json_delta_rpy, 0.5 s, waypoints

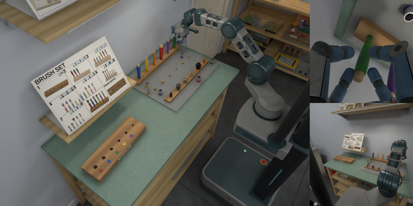R 817 -175 125, 46 -11 -88, 23 97 0, 40, tips 0 -29 158, 30 0 157, 0 29 158, -31 0 157. Base. Camera -31 1076 1184, 42 -50 -76, -77 -64 0

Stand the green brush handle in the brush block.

{"arm": {"position": {"x": 0.1, "y": 0.1, "z": 0.0}, "grip": 0.01, "thumb": {"thumb_x": 0.0, "thumb_y": 19.4, "thumb_z": -2.2}, "index": {"index_x": 0.4, "index_y": 0.0, "index_z": 0.1}, "middle": {"middle_x": 0.0, "middle_y": -14.4, "middle_z": -3.7}, "ring": {"ring_x": -0.4, "ring_y": 0.0, "ring_z": 0.5}}}
